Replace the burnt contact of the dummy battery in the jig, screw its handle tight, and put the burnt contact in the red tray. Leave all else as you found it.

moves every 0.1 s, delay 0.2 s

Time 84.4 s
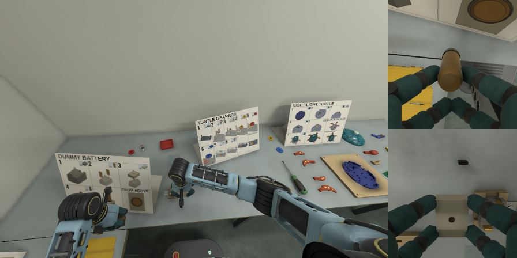C545 R484666309500600501400500492028t519478630i519522631m481521631r481478630e554605285 L426652276500600500599500517016t518514631i519482631m481494627r481505628e433613201

R484506505
R494506502
hold
hold
R501500499
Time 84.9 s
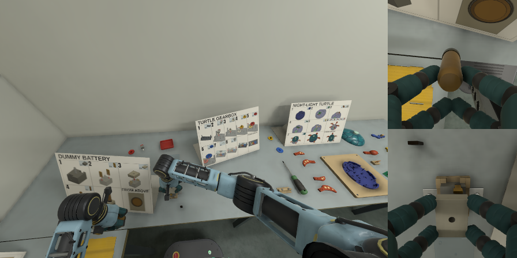C545 R474667313499600501400499493028t519478630i519522631m481521631r481478630e545602285 L426652276500600500599500517016t518514631i519482631m481494627r481505628e433613201

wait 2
R501500499500499500500
hold
R500500498
R500501498
R500502499
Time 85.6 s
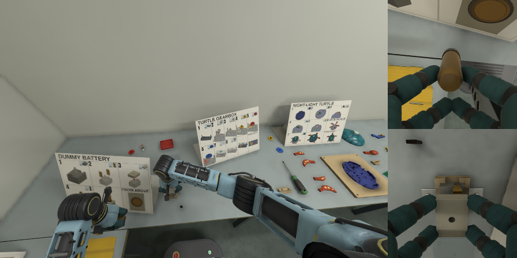C545 R474668313499600501400499492028t519478630i519522631m481521631r481478630e545603285 L426652276500600500599500517016t518514631i519482631m481494627r481505628e433613201

R501502499
R501502499
R501502499 Lt500490496i499520491
R501502499
R501502499
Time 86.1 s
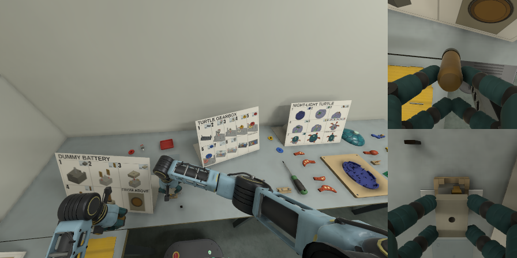C545 R474669312499600501400499492028t519478630i519522631m481521631r481478630e545603285 L426652276500600500599500517016t518514631i519482631m481494627r481505628e433613201

R501503499
R501504499 Lt500488495i499521491m500510495r500490495
R501505499
R501505499
R501505499 Lt500487495i499522490
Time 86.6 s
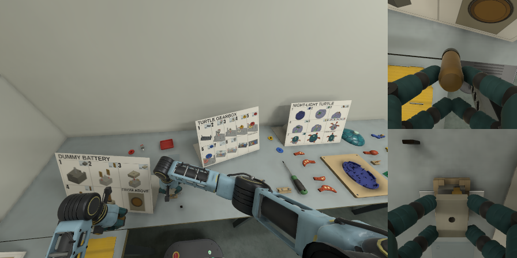C545 R474670312499600501400499492028t519478630i519522631m481521631r481478630e544603284 L426652276500600500599500517016t518515631i519482630m481494627r481505628e433613201

R501505499 Li499522490r500490494
R501505499 Li499522490
R501504500 Li499522490
R501503500
R501502500
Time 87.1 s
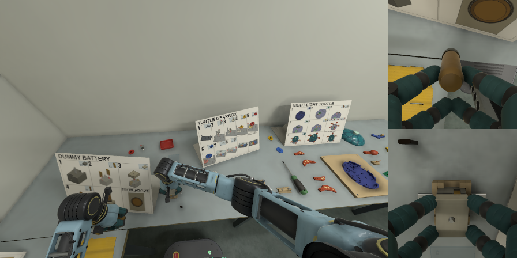C545 R474673312499600501400499492028t519478630i519522631m481521631r481478630e544603284 L426652276500600500599500517016t518515631i519482630m481494627r481505627e433613201

R501502499
R501502499 Lt500486495i499522490m500511494r500489494
hold
R501502499
R501499499
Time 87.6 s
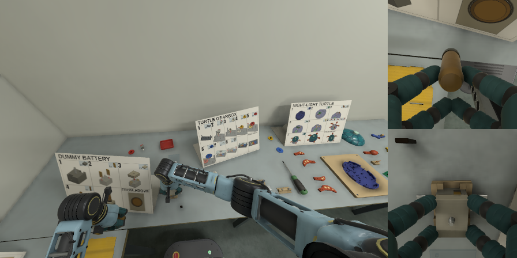C545 R474674312499600501400499492028t519478630i519521631m481521631r481478630e543603283 L426652276500600500599500517016t518515631i519482630m481494627r481505627e433613201

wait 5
Rt500508498i500487496m500487496r500514496 Lt500488495i499521491m500510495r500491495
Rt500502499i500496499m500496499r500504499
Rt500499500i500501500m500501500r500499500 Li499520492m500509496r500491496
Rt500497500i500503500m500503500r500497500
Rt500495500i500506500m500506500r500495500
Rt500490500i500510500m500511500r500491500
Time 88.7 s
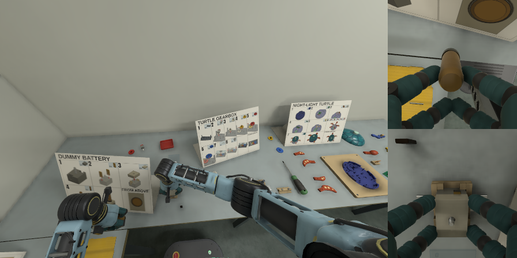C545 R474674312499600501400499492031t519476630i519523631m481523631r481476631e543603283 L426652276500600500599500517016t518514631i519482631m481494627r481506627e433613201

Rt500493500i500508500m500509500 Li499520492m500508496r500492496
Rm500505500r500495500 Lt500489496i499519492
Li499519492
Li499519492
R501498499
R501491500
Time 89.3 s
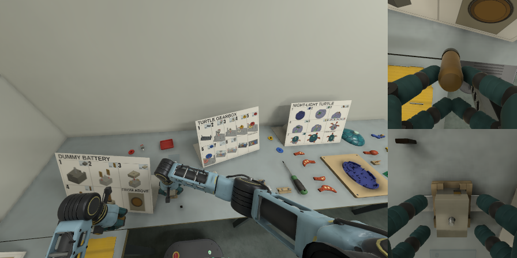C545 R474674312499600501400499492048t519468630i519532631m481532631r481468631e543603283 L426652276500600500599500517016t518514631i519482631m481494628r481505628e433613201

R503483500 L503499499
R510475499 L513499501i499518492m500507496r500493496
R520471497 L526498502
R536475494 L542498505
R550482492 L553498506501500500500
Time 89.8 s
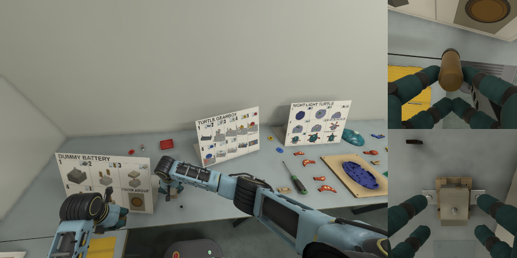C545 R477666312499600502400499492048t519468630i519532631m481532631r481468631e549603285 L430652276500600500599500517016t518514631i519482631m481494627r481506627e435613201

R559489491 L562498507t500488495i499519492m500508496r500492496
R563493491 L567498508i499520492m500509496r500491496e521508515
R564494491 L568498511
R563494491 L566499516
R562494491 L561499527
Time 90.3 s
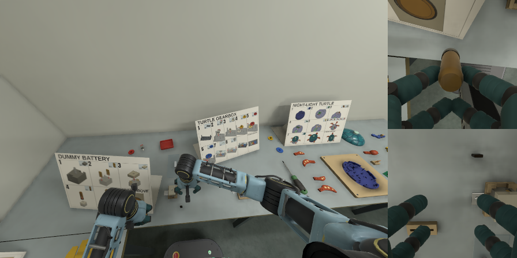C545 R500660309498600502400498492048t519468630i519532631m481532631r481468631e573605283 L455651280499600500599501517016t518514631i519482631m481494627r481505627e442616207

R561494490 L552499538
R556495491 L535499549
R548496492 L517500555
R536497494 L504502551e508501548
R525498495 L498506540
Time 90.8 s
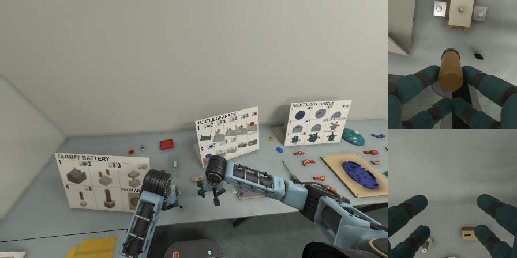C545 R525658305498600502400498492048t519468630i519532631m481532631r481468631e595600275 L475652297499600500599501517016t518514631i519482631m481494627r481505628e455620227

R513498497 L496509524
L497510511
L498507503
hold
L498501499
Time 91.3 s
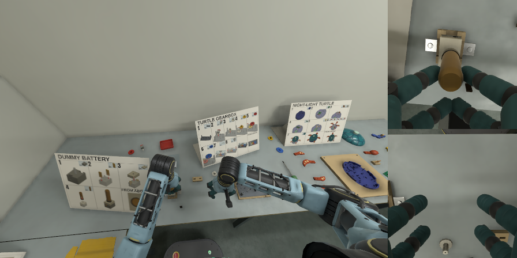C545 R532657304499600501400499492048t519468630i519532631m481532631r481468631e601597272 L475655308500600500599500517016t518514631i519482631m481494627r481505628e456620236

hold
Li499519492m500508496r500492496
hold
hold
L499500499
R498500498 L498500499
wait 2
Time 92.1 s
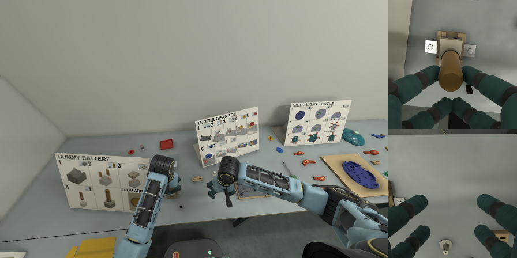C545 R532657304499600501400499492048t519468630i519532631m481532631r481468631e601597273 L475655308500600500599500517016t518514631i519482630m481494627r481505628e455620236

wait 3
L500500498
hold
L499501498
L499501499
L499502499
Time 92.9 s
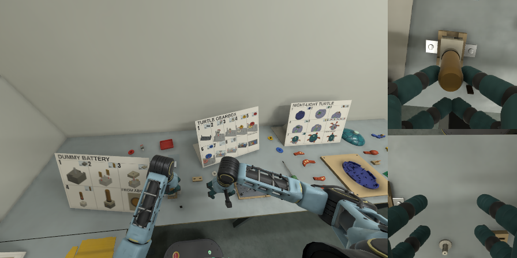C545 R532658304499600501400499492048t519468630i519532631m481532631r481468631e601598272 L475656308500600500599500517016t518514631i519482630m481494627r481505628e455620236

hold
L499502499
hold
L500502499
hold
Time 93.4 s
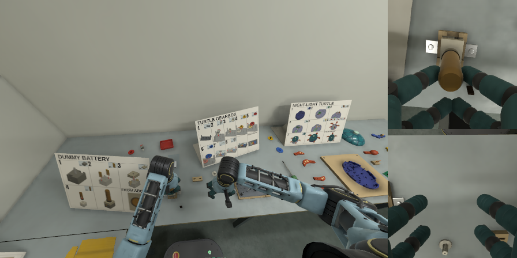C545 R532658304499600501400499492048t519468630i519532631m481532631r481468631e601598272 L475657308500600500599500517016t518514631i519482630m481494627r481505628e455620235

L500502499
hold
L499501499
L499501499
L499501499
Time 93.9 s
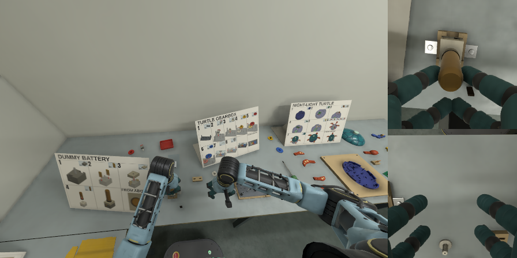C545 R532658304499600501400499492048t519468630i519532631m481532631r481468631e601598272 L475657308500600500599500517016t518514631i519482631m481494627r481505628e455620235

L499502499
Li499520492m500509496r500491495
L500502499
Lt500487495i499520492m500510495
L499500499i499521492r500490495
Li499521491
Li499521491
L500500499i499521491
Li499521491
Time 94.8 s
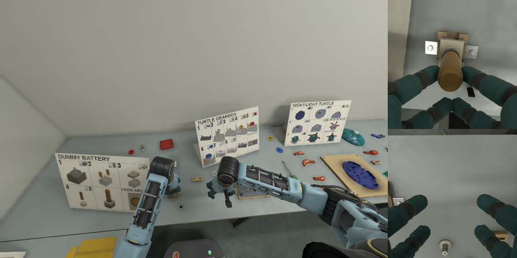C545 R532658304499600501400499492048t519468630i519532631m481532631r481468631e601598273 L475658308500600501599500517016t518514631i519482631m481494628r481505627e455620235

Li499521491
L499500499500501500500i499521491r500491495
L498500498500510500500i499521491
L496500498501522500500i499520491m500509495
L493500499500540500500t500488495i499520491
L490500500500555500500i499520491
L489500502500565500500i499521491
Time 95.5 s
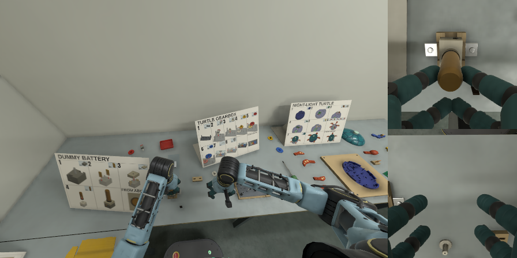C545 R532658304499600501400499492048t519468630i519532631m481532631r481468631e601598273 L474658308500600501600500494016t518514631i519482631m481494627r481505627e451620236

L489500504500569499500t500487495i499521491m500510495r500490495e454497520
L490500506499570499500i499522491m500511495
L491500507499570500500i499522491
L493500509499569500500i499522491
L496500510500569500500i499521491m500510495
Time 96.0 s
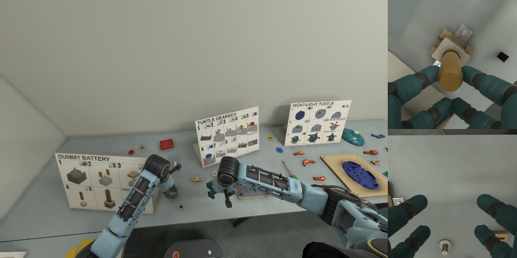C545 R532658304499600501400499492048t519468630i519532631m481532631r481468631e601598273 L470658310500600501546501411016t518514631i519482631m481494627r481505627e433619244

L499500510500569499500i499521491
L501500510500570499500i499521492
L503500510499570500500i499520492m500509495r500491495
L505500509499570500500t500488495i499520492
L507500507500569500500i499520492
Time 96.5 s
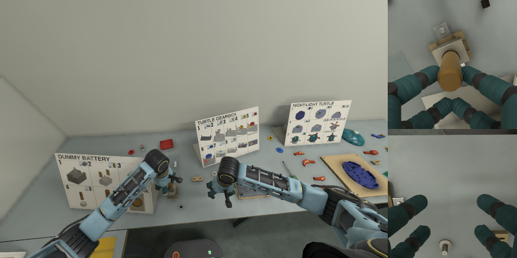C545 R532658304499600501400499492048t519468630i519532631m481532631r481468631e601598272 L470658315500600500445500417016t518514630i519482631m481494628r481505627e421613256

L509500505500569500500i499520492
L510500503500569500500i499521491r500490495
L510500501500570500500t500487495i499521491m500510495
L510500499500570500500i499521491
L510500496500570500500i499521491
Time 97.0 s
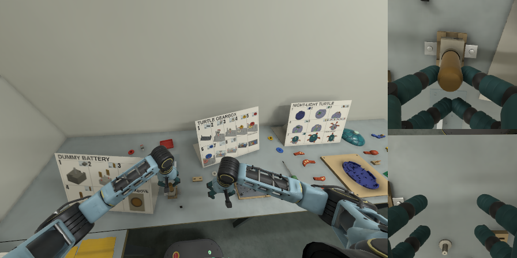C545 R532658304499600501400499492048t519468630i519532631m481532631r481468631e601598272 L474658317499600500400499507016t518514630i519482631m481494627r481505627e417606266

L510500494500569500500i499521491
L508500492499569500500i499521491
L506500490499569500500i499521491
L504500489500570500500i499521492
L502500488500570500500i499521492
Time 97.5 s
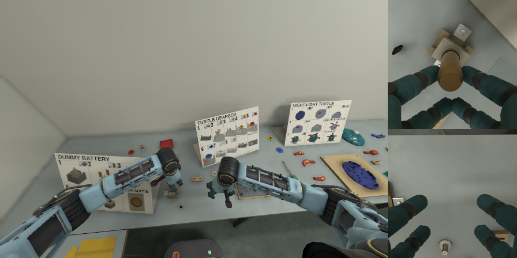C545 R532658304499600501400499492048t519468630i519532631m481532631r481468631e601598272 L478658315499600500458500591016t518514631i519482631m481494627r481505627e415599273

L500500488500568500500i499521492
L498501490500557500500i499521491
L498501492499542500500i499521491m500509495
L498500495499524500500i499521491
Li499521491
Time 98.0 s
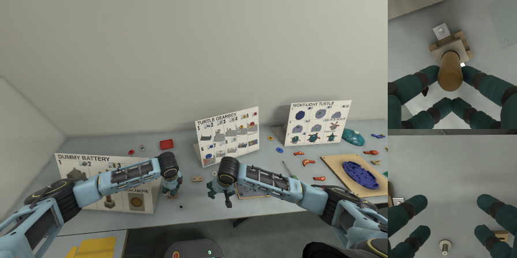C545 R532658304499600501400499492048t519468630i519532631m481532631r481468631e601598272 L478658311499600501548500588016t518514630i519482631m481494627r481505627e411594276

L499500499500503499500i499521492
Li499521491
Li499521491m500510495
Lt500490496i499517493m500508496r500492496
L500500499499499500500t500496499i500507498m500503499r500497499
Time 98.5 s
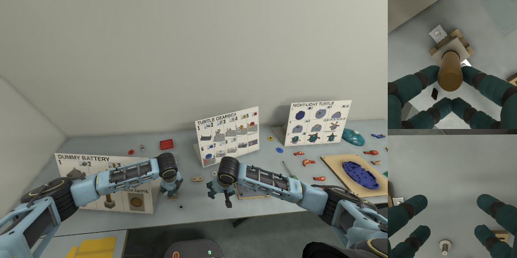C545 R532658304499600501400499492048t519468630i519532631m481532631r481468631e601598272 L477658310500600501556500583016t518514631i519482631m481494627r481505627e410593276

L500500500499497499500t500501500i500499500m500499500r500501500
L500500501499488499500t500503500i500497500m500497500r500503500
L501500502500478499500t500505500i500495500m500495500r500505500
L501500504500461500500t500509500i500491500m500488502r500513502
L502500507500446500500i500493500m500487503r500514503
L500500509500435500500t500505500i500499500m500488502r500512502
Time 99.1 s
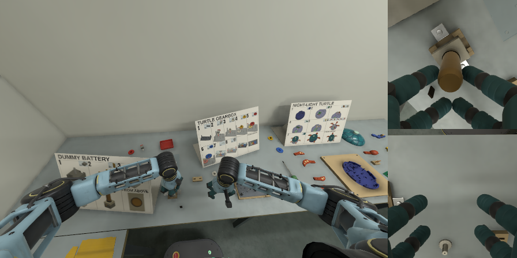C545 R532658304499600501400499492048t519468630i519532631m481532631r481468631e601598272 L478658311500600500541500591024t518518631i519478631m481490628r481509628e411594276

L498499509500431500500t500501500m500492502r500508502
L496499508501431500500
L494499507501431500500
L492500506501431500500
L491500505500430500500m500499500r500501500e508516484
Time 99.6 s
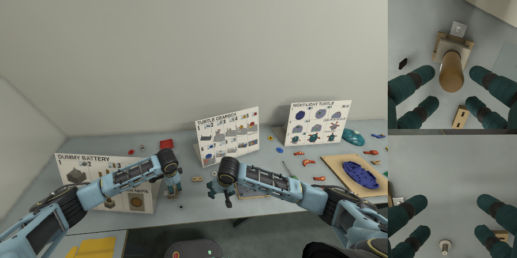C545 R532658304499600501400499492048t519468630i519532631m481532631r481468631e601598272 L478658315501600500447500585033t518524631i519475631m481477631r481523631e414600272

L490500503500430500500
L489500501500431500500
L490500498501431500500
L490500496501431500500
L490500494500431500500
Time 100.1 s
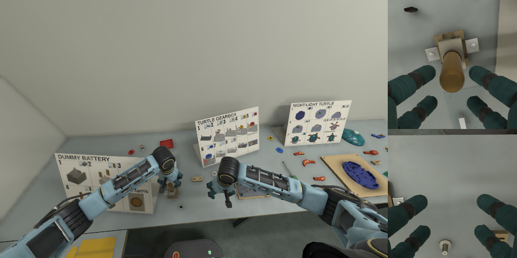C545 R532658304499600501400499492048t519468630i519532631m481532631r481468631e601598272 L474658317501600500400501495032t518524631i519476631m481476631r481524631e417607264

L491499492500431500500
L493500491500431500500
L495500489500430501500
L498500489500430501500
L500500488500431501500
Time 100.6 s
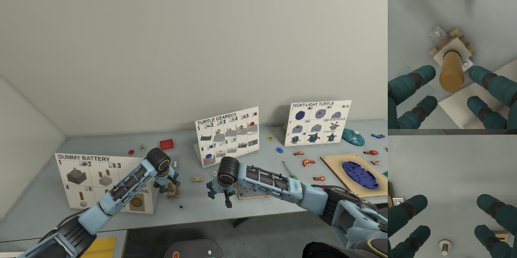C545 R532658304499600501400499492048t519468630i519532631m481532631r481468631e601598272 L470658315500600501456501410032t518524631i519476631m481476631r481524631e423614254

L502500488500431500500
L504500489500431500500
L506500490500431501500
L508500491500431501500
L510499493500431501500
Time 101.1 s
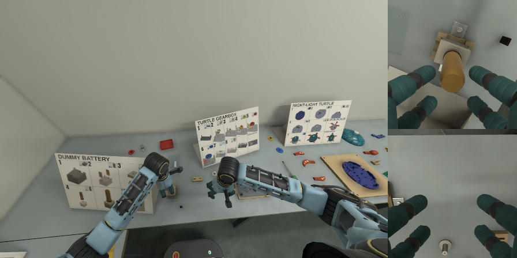C545 R532658304499600501400499492048t519468630i519532631m481532631r481468631e601598272 L470658310500600500557499418032t518524631i519476631m481476631r481524631e436620243

L511499496501432501500
L509499498501443501500
L507499499501458501500
L504499500500476501500
L502499500500489500500
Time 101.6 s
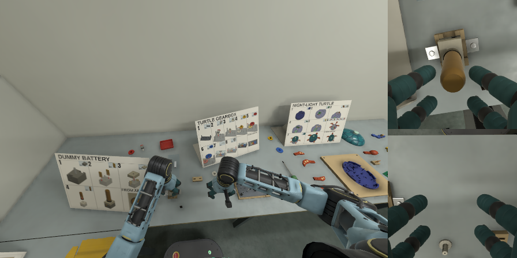C545 R532658304499600501400499492048t519468630i519532631m481532631r481468631e601598273 L473658308500600499600500502032t518524631i519476631m481476631r481524631e453620236

hold
hold
Lt500496500i500504500m500505500r500495500
Lt500495500i500505500r500495500
Lt500488496i500518494m500518494r500481494
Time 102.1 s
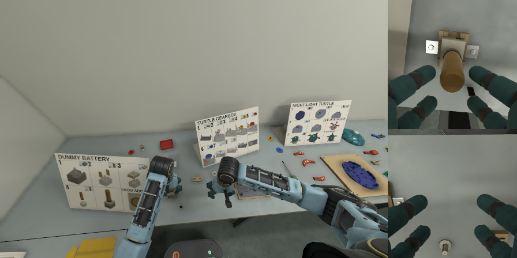C545 R532658304499600501400499492048t519468630i519532631m481532631r481468631e601598272 L474658308500600499598500517032t518524631i519476631m481476631r481524631e455620236

Lt500496500i500504500m500505500r500495500
L499500499t500499501i500500501m500503501r500496501
Lt500502501i500499501m500498502r500502502
Lt500489496i500520492m500516493r500483493
Lt500477488i500536479m500533479r500467479
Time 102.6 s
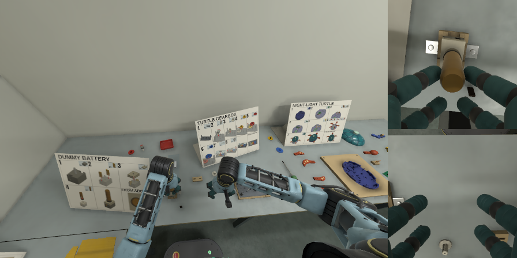C545 R532658304499600501400499492048t519468630i519532631m481532631r481468631e601598272 L474658308500600499599500517021t518518631i519481631m481485630r481514631e455620236

L499500499500501500500t500471483i500542471m500538471r500462470
L498500499500510500500t500473485i500538474m500529478r500472478
L497500499500521500500t500473485i500540473r500471478
L494500499500539500500m500530478e471503509
L491500501500555500500i500540472
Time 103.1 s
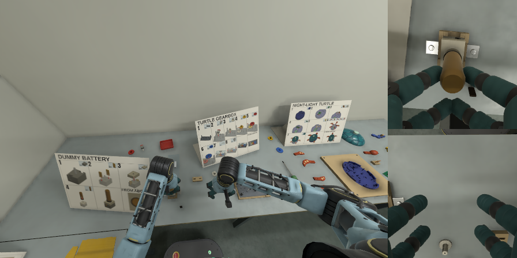C545 R532658304499600501400499492048t519468630i519532631m481532631r481468631e601598272 L474658308500600499599500511015t518516629i519484630m481495626r481504626e453620236

L489500503500565500500
L490500505500569499500
L491500506500570499500
L493500508499570499500t500474486i500540473m500529478
L495500509499570500500
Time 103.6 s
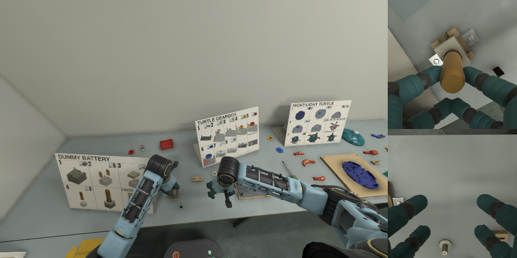C545 R532658304499600501400499492048t519468630i519532631m481532631r481468631e601598272 L471658310498600500572501431015t518516629i519484630m481495627r481505627e436620243

L497500509499570500500
L500500509500570500500i500539473m500528479r500471478
L502500509500569500500
L504500509499569499500
L506500508499570500500
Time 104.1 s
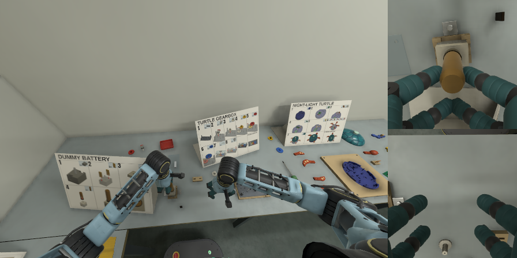C545 R532658304499600501400499492048t519468630i519532631m481532631r481468631e601598272 L470658314498600501474501403015t518516629i519484630m481495627r481505627e423614254

L508500506499570500500
L509500504500570500500
L510500502500570500500
L510500500500570500500
L510500497500570500500
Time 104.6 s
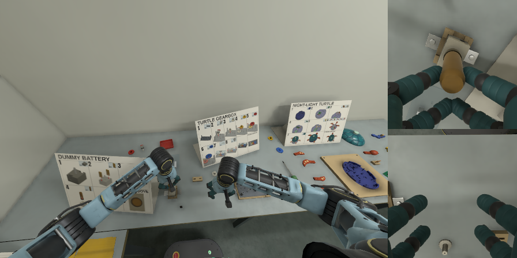C545 R532658304499600501400499492048t519468630i519532631m481532631r481468631e601598272 L473658317499600502403500476015t518516629i519484630m481495627r481505627e417607264

L510500495499570500500
L509500493499570500500
L507500492500569500500
L505500490500569500500
L503500489500570500500
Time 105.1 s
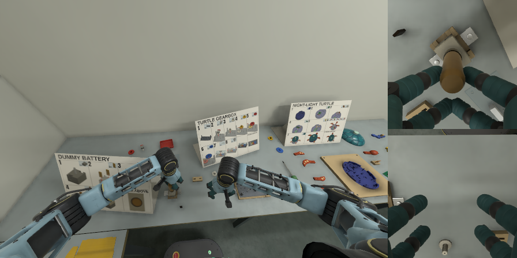C545 R532658304499600501400499492048t519468630i519532631m481532631r481468631e601598272 L477658315500600501433500574015t518516629i519484630m481495627r481505627e415600272

L501500488500570500500
L499500489500568500500
L498500491500557500500t500475487
L497500493500543500500
L498499496500525500500
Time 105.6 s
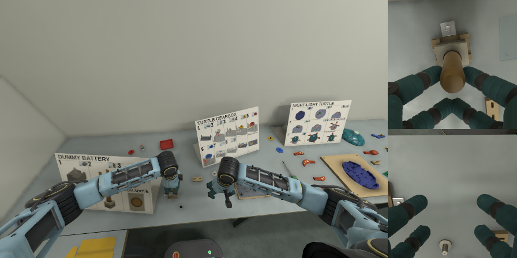C545 R532658304499600501400499492048t519468630i519532631m481532631r481468631e601598272 L478658311501600500531500595015t518516629i519484630m481495627r481505627e411594276

hold
L500500499
hold
hold
hold
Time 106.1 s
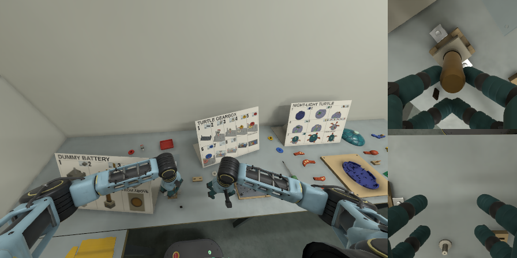C545 R532658304499600501400499492048t519468630i519532631m481532631r481468631e601598272 L477658310500600500557500582015t518516629i519484630m481495627r481505627e410593276

hold
L501500499
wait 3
L501500500500499500500t500485494i500524488m500517490r500483490
L501500500500496500500t500499499i500502499m500502499r500498499
L501500501500488500500t500502500i500498500m500498500r500502500
L501500502500477500500t500504500i500496500m500496500r500504500
L502500505500459500500t500506500i500494500m500490501r500511501
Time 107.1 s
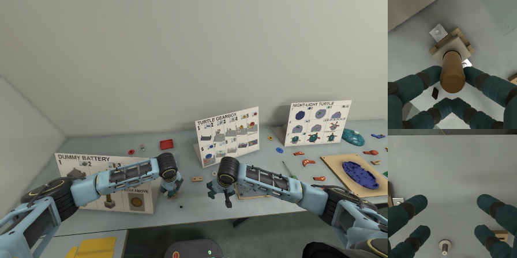C545 R532658304499600501400499492048t519468630i519532631m481532631r481468631e601598272 L478658310500600500555500584018t518517629i519483630m481494627r481506627e410593276

L501500508500444499500t500508501i500494500m500487502r500513502
L500499509500435499500t500505501i500496501m500487503r500513503
L498499509500432500500t500502502m500491503r500509503
L496499509500431500500m500494502r500506502
L494500508500430500500
